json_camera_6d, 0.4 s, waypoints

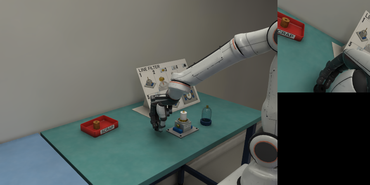R 95 161 1228, -2 93 36, -35 -35 87, 18, tips 21 48 176, 34 86 178, 9 89 178, -14 58 85, -30 58 77. Base. Camera 614, 0 -94 -33
{"arm": {"position": [0.095, 0.161, 1.228], "rotation": [-0.935, 0.115, -0.335, -0.354, -0.345, 0.869], "gripper": 0.018, "thumb": [0.021, 0.048, 0.176], "index": [0.034, 0.086, 0.178], "middle": [0.009, 0.089, 0.178], "ring": [-0.014, 0.058, 0.085], "little": [-0.030, 0.058, 0.077]}, "base": [0.000, 0.000, 0.000]}

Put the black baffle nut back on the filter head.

{"arm": {"position": [0.096, 0.127, 1.217], "rotation": [-0.828, 0.178, -0.531, -0.560, -0.311, 0.768], "gripper": 0.002, "thumb": [0.023, 0.064, 0.170], "index": [0.032, 0.078, 0.175], "middle": [0.009, 0.077, 0.173], "ring": [-0.015, 0.059, 0.081], "little": [-0.030, 0.059, 0.073]}, "base": [0.001, 0.001, 0.000]}
